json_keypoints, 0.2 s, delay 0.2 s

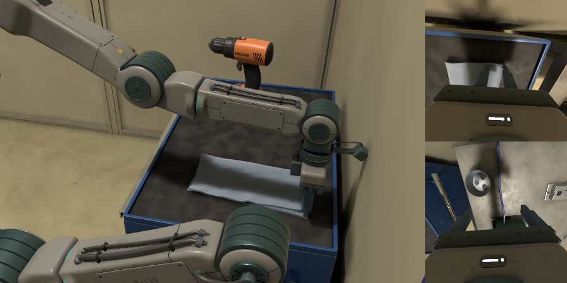R 725 -240 204, 0 0 -100, 0 -100 0, 110. L 802 170 114, 0 0 -100, -1 -100 0, 30. Camera 748 -546 770, -18 79 -59, 98 22 0
{"right": {"points": [725.4, -239.9, 323.8, 725.4, -175.0, 203.7, 725.3, -305.0, 203.9]}, "left": {"points": [801.4, 169.9, 233.8, 801.2, 145.4, 113.7, 801.9, 195.0, 113.9]}}

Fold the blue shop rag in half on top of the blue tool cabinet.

{"right": {"points": [725.4, -240.0, 323.7, 725.5, -175.2, 203.6, 725.4, -305.2, 203.8]}, "left": {"points": [799.3, 139.8, 235.6, 799.1, 115.3, 115.5, 799.8, 164.9, 115.7]}}
